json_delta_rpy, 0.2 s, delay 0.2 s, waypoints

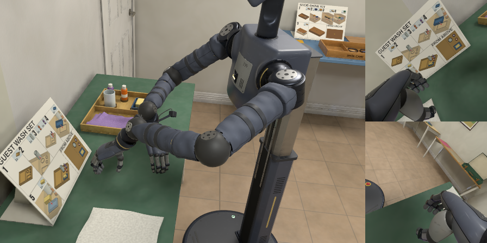R 411 28 91, 0 0 -100, -22 98 0, 46, tips 15 17 124, 21 77 126, 4 78 126, -12 78 121, -28 80 110. L 608 87 154, 0 0 -100, -94 34 0, 45, tips 15 -17 124, 21 -77 125, 4 -78 125, -12 -78 122, -28 -80 109. Base. Camera 626 1044 975, -23 -81 -54, -97 23 6

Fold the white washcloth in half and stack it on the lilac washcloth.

{"right": {"position": {"x": -0.9, "y": 0.4, "z": -0.7}, "rotation": {"roll": -0.1, "pitch": -0.2, "yaw": -0.2}, "grip": 0.47, "thumb": {"thumb_x": 0.2, "thumb_y": 0.3, "thumb_z": 0.0}, "index": {"index_x": -0.1, "index_y": -0.8, "index_z": 0.0}, "middle": {"middle_x": 0.1, "middle_y": -0.9, "middle_z": -0.1}, "ring": {"ring_x": 0.1, "ring_y": -0.8, "ring_z": 0.0}, "little": {"little_x": 0.0, "little_y": 0.2, "little_z": 0.0}}, "left": {"position": {"x": -0.8, "y": -0.4, "z": -0.7}, "rotation": {"roll": -0.2, "pitch": -0.1, "yaw": -0.8}, "thumb": {"thumb_x": 0.1, "thumb_y": 0.0, "thumb_z": 0.0}, "index": {"index_x": -0.1, "index_y": 0.7, "index_z": 0.4}, "middle": {"middle_x": 0.1, "middle_y": 1.1, "middle_z": 0.3}, "ring": {"ring_x": 0.1, "ring_y": 0.8, "ring_z": 0.0}, "little": {"little_x": 0.1, "little_y": 0.6, "little_z": 0.0}}, "base": {"forward": 90.1, "left": 3.8, "turn_left": 5.0}}
